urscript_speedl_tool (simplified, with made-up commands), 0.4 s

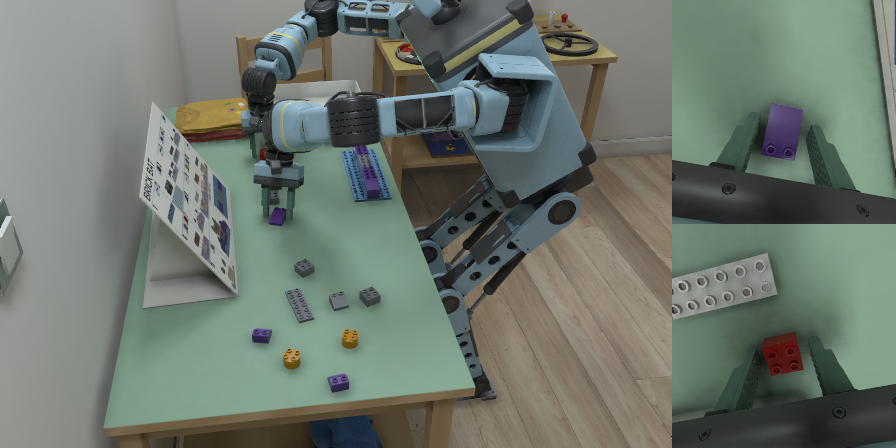R -210 876 1607, 0 100 -1, -99 0 -12, 49. L -152 874 1298, -7 95 -30, -97 1 25, 48. Base. Camera 893, -1 57 82, 100 1 0

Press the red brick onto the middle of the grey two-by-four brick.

right: speedl(in_tool([0.000, 0.000, -0.001, 0.00, 0.00, 0.00]), a=5)
right: rq_move(255)
left: speedl(in_tool([0.001, 0.000, -0.002, 0.00, 0.00, 0.00]), a=5)
left: rq_move(255)
set_base([0.000, 0.000, 0.000])
